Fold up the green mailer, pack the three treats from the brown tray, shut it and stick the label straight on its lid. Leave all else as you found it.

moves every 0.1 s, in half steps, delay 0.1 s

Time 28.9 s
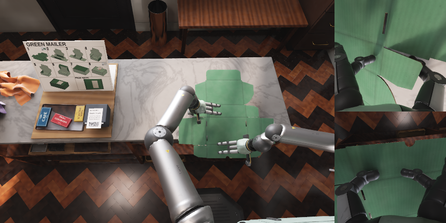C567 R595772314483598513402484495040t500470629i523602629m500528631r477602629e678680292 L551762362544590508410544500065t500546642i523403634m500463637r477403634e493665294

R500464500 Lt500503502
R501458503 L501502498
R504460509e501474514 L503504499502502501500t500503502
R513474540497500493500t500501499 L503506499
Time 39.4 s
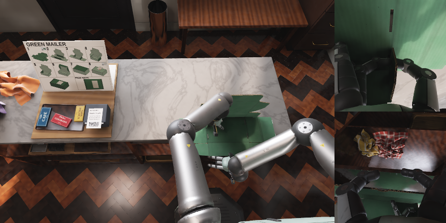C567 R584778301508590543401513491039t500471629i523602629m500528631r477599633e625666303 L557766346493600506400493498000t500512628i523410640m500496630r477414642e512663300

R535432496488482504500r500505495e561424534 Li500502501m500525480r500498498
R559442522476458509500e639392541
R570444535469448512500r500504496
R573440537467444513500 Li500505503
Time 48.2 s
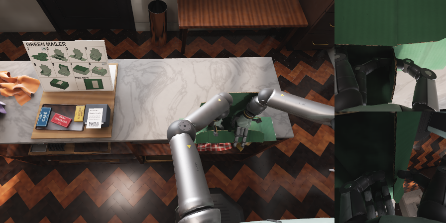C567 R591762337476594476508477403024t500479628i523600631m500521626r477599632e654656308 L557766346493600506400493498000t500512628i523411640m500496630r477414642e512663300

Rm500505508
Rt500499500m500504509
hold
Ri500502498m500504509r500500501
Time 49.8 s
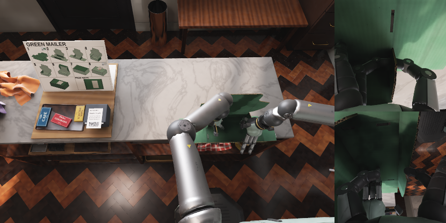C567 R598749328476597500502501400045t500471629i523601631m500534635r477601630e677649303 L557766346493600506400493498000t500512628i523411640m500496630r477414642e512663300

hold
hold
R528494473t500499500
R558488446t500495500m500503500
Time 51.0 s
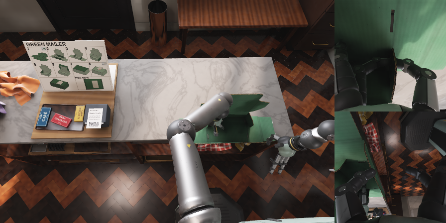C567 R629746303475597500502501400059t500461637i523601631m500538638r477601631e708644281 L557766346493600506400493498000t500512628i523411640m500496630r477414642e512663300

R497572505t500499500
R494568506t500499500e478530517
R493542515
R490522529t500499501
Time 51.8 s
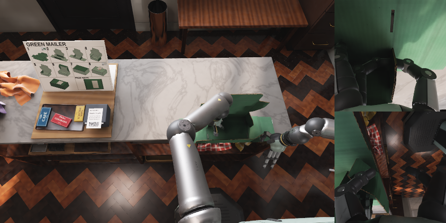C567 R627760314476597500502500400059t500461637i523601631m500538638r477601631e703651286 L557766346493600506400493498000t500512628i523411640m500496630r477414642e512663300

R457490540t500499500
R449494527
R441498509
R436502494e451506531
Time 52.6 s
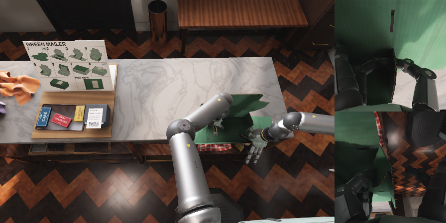C567 R605759316476597500502500400060t500460637i523601631m500538638r477601631e686654298 L557766346493600506400493498000t500512628i523411640m500496630r477414642e512663300

hold
R506496501
R527476516
R550456530497502498500
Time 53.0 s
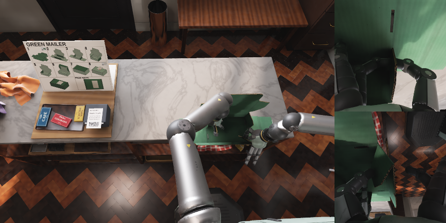C567 R606759317476597500502500400061t500460637i523601631m500538638r477601631e685654298 L557766346493600506400493498000t500512628i523411639m500496630r477414642e512663300

R546450525483516490500t500501500
R527452514470532480500
R515454507464540474500
R520456505465546477500t500499502m500502502e456466527
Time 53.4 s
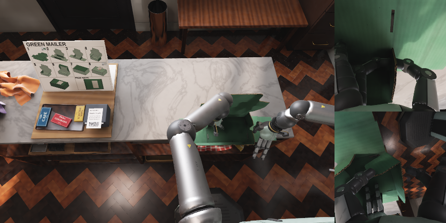C567 R615748321484598489485486402060t500460637i523601631m500538638r477601631e687647298 L557766346493600506400493498000t500512628i523411639m500496630r477414642e511663300

R556474512474562493500t500497506m500505507e528484484 L495520490
R592496522487580513500t500495508m500506508e603512438
R611508525494588522500e626522407
R612508527496588523500e612520402
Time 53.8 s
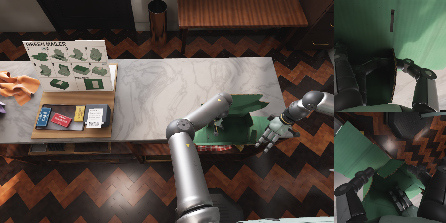C567 R628744325475595482440470426070t500456642i523601631m500544645r477601631e693645295 L557766346493600506400493498000t500512628i523411639m500496630r477414642e512663300

R604508529496588523500e596518394
R596512523496588523500t500499500e582520395
R588536497497578524500e569520392
R578568467502564524500e555524397
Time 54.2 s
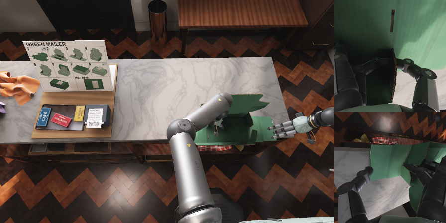C567 R653748329451587506413453483073t500454645i523601631m500544646r477601631e719650266 L557766346493600506400493498000t500512628i523411639m500496630r477414642e511663300

R576580459502562524500
R571576463503556523500
R544548477502536515500
R512516491
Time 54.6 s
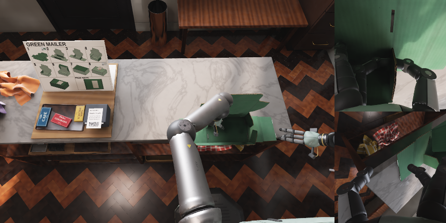C567 R667763323445580526421441514073t500454645i523601631m500544646r477601631e725653252 L557766346493600506400493498000t500512628i523411639m500496630r477414642e511663300

hold
hold
hold
R499500497
hold
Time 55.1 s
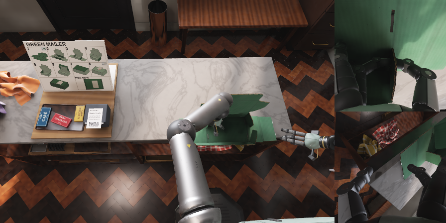C567 R667763323445579528422440516073t500454645i523601631m500544646r477601631e725653250 L557766346493600506400493498000t500512628i523411639m500496630r477414642e512663300

R498502499
hold
hold
hold
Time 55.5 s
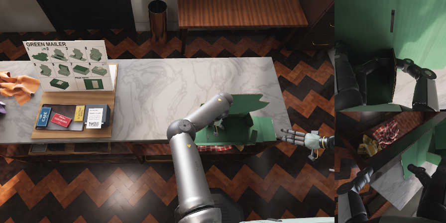C567 R667763323445579528422440515073t500454645i523601631m500544646r477601631e725654250 L557766346493600506400493498000t500512628i523411639m500496630r477414642e512663300

R498526499
R497554501
R497568505
R495566504
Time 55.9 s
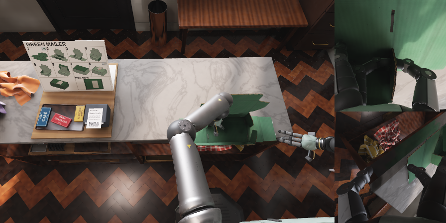C567 R667771323445579527422439515073t500454645i523601631m500544646r477601631e724657252 L557766346493600506400493498000t500512628i523411639m500496630r477414642e512663300

R481540500
R469512498
R464496497
R460492497
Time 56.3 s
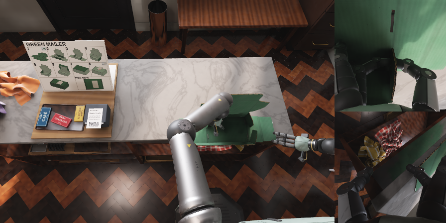C567 R664778323445578528422439516068t500454645i523601631m500540646r477601631e720663256 L557766346493600506400493498000t500512628i523411639m500496630r477414642e511663300

R460478497501496503500m500508501
R463458496501496505500m500513501
R467440501504496509500m500519501
R463438503504496512500m500524501e509476493
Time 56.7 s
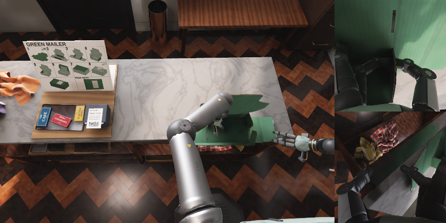C567 R660772323442576529424436515058t500454645i523601631m500529645r477601631e722661255 L557766346493600506400493499000t500512628i523411639m500496630r477414642e511663300

R455440506505492515500m500526500
R448440513504488516500t500503498i500502498m500509497r500501499
R434440521505484519500t500506493m500494492
R418442528505480519500t500509489m500488490
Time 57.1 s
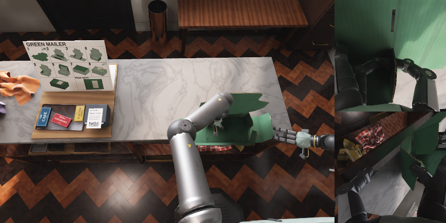C567 R650759325431567527432427507074t500455644i523601631m500546645r477601631e723657254 L557766346492600506400492499000t500512628i523410639m500496629r477414642e512663300

R415450528504476516500t500508489i500502498m500493493r500502498
R418456528502476515500t500503494m500496493
R422466525502478513500t500501499m500499499
R417474522501480510500t500501505i500501499m500494500r500501499e461510561
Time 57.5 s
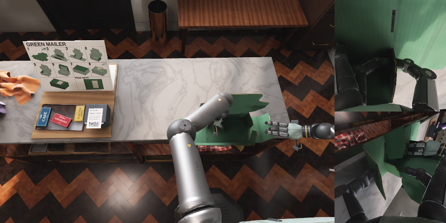C567 R632748331419557516442419495055t500462634i523600632m500535635r477600631e719659262 L557766346492600506400492499000t500512628i523410639m500496629r477414642e512663300

R402494509501482503500r500500499
R394514495502486489500t500504502i500499500m500493498r500499500
R424520491504498465500t500504500m500494497
R462516493508508444500t500504498i500499500m500495496r500501499
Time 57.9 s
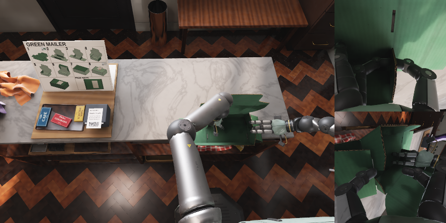C567 R611749332423564508436424487046t500465637i523596634m500529634r477596635e708662276 L557766346493600506400493499000t500512628i523410639m500496630r477414642e511663300

R486516496507510434500t500501498m500499497
R491518499503512429500t500502497m500498497r500503498
R492520502501512428500t500498493i500509493m500507499r500507494e406472591
R493520503502512434500t500496496
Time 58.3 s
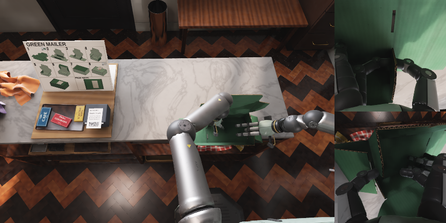C567 R609753332458590514409459491040t500468633i523593637m500526631r477596635e701658286 L557766346493600506400493498000t500512628i523410639m500496630r477414642e512663300

R497518505507510446500t500495496m500506501
R501520503509508461500i500504496m500503501r500503497
R507526500506504478500t500496499i500504497
R514532499t500496501
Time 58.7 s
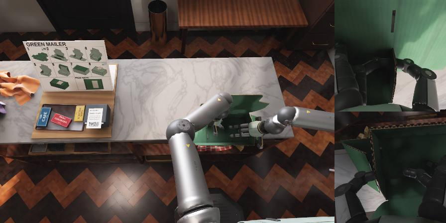C567 R609757333493598521400493496048t500467627i523600632m500533632r477602630e681655300 L557766346493600506400493498000t500512628i523410639m500496630r477414642e512663300

R526536499
R536538498498502499500t500492504
R543534498t500488506
R548530498t500483508
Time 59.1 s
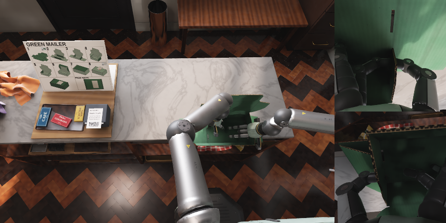C567 R611761333494597522400495496039t500476622i523603629m500533632r477602629e679657301 L557766346493600506400493498000t500512628i523409639m500496630r477413641e512663300

R552526499t500479510
R555526498t500475511
R549524497t500471512
Rt500467512
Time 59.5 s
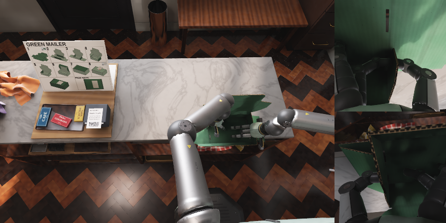C567 R614762334494597522400495496035t500480621i523603629m500533632r477602629e682658299 L558766345492600506400492499000t500512628i523408638m500495630r477412641e513664300

Rt500465511
R507508500t500477504 Li500507504
Rt500488502
Rt500497501
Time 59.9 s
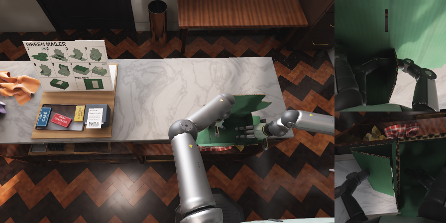C567 R620765334495598521400496496068t500448633i523603629m500533632r477603629e684658297 L559766345492600506400492499000t500512628i523409638m500496630r477413641e512664300

Rt500504500
Rt500510500
Rt500513500
Rt500514499
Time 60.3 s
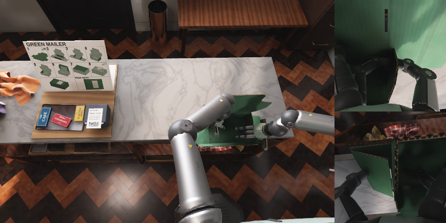C567 R620765333495598521400496496067t500448634i523603629m500533632r477603629e684658297 L558766345492599506400492499000t500512628i523408638m500495630r477413641e513663300

Rt500515498
Rt500516497
Rt500516498
Rt500515499
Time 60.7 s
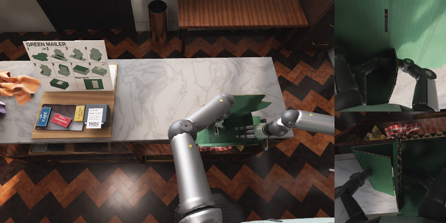C567 R620764334496598521400497496059t500456633i523603629m500533632r477603629e685658297 L558766345492600506400492499000t500512628i523408638m500495630r477413641e512663300

Rt500513501
Rt500512501 L485520498
Rt500511501
R492476498498488511500t500511501e527478490 L488520497
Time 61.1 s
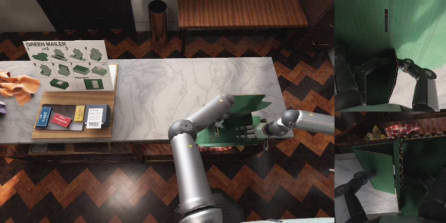C567 R620764334496598521400497496052t500464633i523603629m500533632r477603629e684658298 L558766345492599506400492499000t500512628i523408638m500495630r477413641e512663300

R496434500497472521500t500510500 L489520498
R501412510502462527500t500506500 L490518497
R499416518508458526500t500502500 L491518495
R496440530511462521500t500499500 L491518495
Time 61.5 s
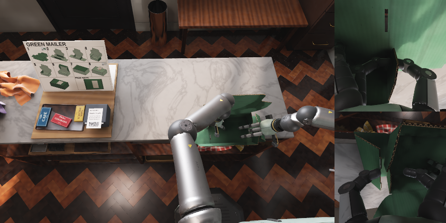C567 R620750335478596519405483474043t500473634i523603629m500533632r477603629e694651293 L558766345492599506400492499000t500512628i523409638m500495630r477413641e513663300

R494474541510470515500t500494498 L491520495
R494496545509474512500t500493497 Li500507504
R496502546507476511500
R498520534507482509500
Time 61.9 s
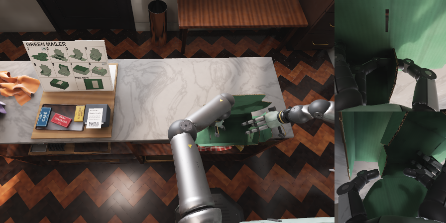C567 R618745344463591519416476452047t500468632i523603629m500533632r477603629e700648289 L559766345492600506400492499000t500512628i523409638m500496630r477413641e513663300

R500542516e485518510
R497554505
R494552506
R485538493501502503500
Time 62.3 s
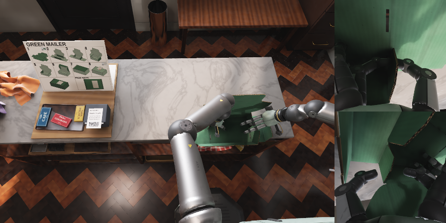C567 R618754348459589519419474447049t500466631i523603629m500533632r477603629e697652290 L559766345492600506400492499000t500512628i523410638m500496630r477414642e513663300

R472520476503502507500
R462506475503504511500
R454500487503510514500
R452498499502514515500
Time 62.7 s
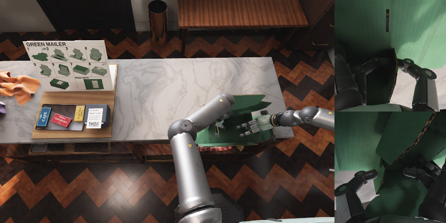C567 R612758344454586521420470449050t500466631i523603629m500533632r477603629e697657290 L559766345492600506400492499000t500512628i523410638m500496630r477414642e513663300

R453496509501514517500
R459496518500516519500
R462496524498518520500
R469494528495520520500
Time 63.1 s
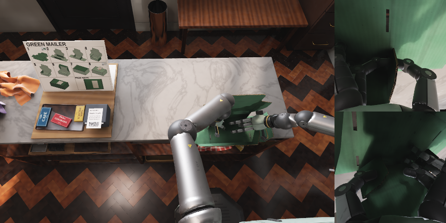C567 R602757347446580528419460458050t500465631i523603629m500533632r477603629e696662289 L559766345492600506400493499000t500512628i523410638m500496630r477414642e513663300

R477490531493520519500e489514503
R485492521493514515500e493506503
R494496510
hold
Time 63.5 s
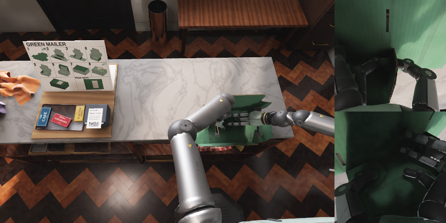C567 R598755352441574531420448470050t500465631i523603629m500533632r477603629e694665289 L559766345492600506400493499000t500512628i523410638m500496630r477414642e513664300

hold
hold
Rt500500499
hold
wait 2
